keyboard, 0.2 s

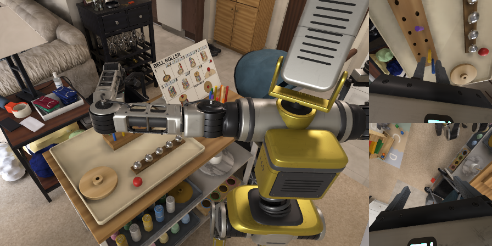R 664 564 760, 0 100 0, -100 0 3, 110. L -270 683 820, 0 100 0, 21 0 -98, 25. Base. Camera 858, 0 67 74, 100 0 0

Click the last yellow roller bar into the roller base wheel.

L> a10 f20 s3 q1
